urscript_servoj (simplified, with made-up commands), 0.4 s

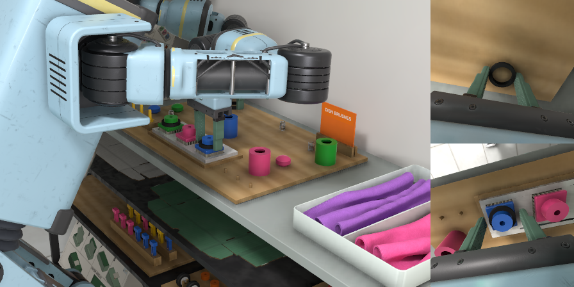R joints 116 30 -95 124 -96 86 -86, 379 -82 57, 0 1 -100, 0 100 1, 61. L joints 117 22 -101 63 94 -78 39, 639 176 25, 0 -1 -100, 1 100 -1, 46. Torso joints 378. Base. Camera -385 -1217 612, 52 76 -38, 82 -57 0
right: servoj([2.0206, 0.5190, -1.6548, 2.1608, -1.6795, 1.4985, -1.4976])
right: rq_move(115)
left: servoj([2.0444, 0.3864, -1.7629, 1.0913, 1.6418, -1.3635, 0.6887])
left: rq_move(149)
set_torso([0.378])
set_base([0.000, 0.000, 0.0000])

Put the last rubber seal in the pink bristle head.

right: servoj([2.0646, 0.5453, -1.6068, 2.1263, -1.6066, 1.5327, -1.5637])
right: rq_move(184)
left: servoj([2.0770, 0.4297, -1.7584, 1.2485, 1.6225, -1.3714, 0.8034])
left: rq_move(160)
